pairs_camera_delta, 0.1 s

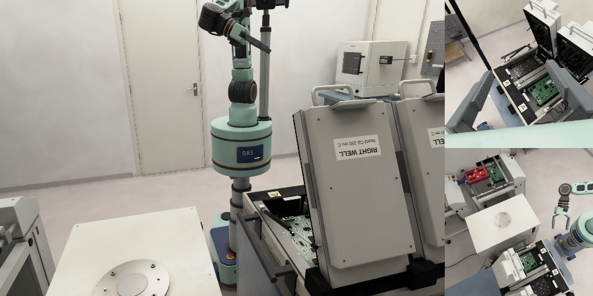R 152 -343 995, 84 52 -12, -25 19 -95, 80. Camera 1523, -3 -94 -35

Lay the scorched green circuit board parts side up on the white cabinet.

position x=+14 y=+69 z=-1 rotation rx=-8.6 ry=+0.7 rz=+6.6
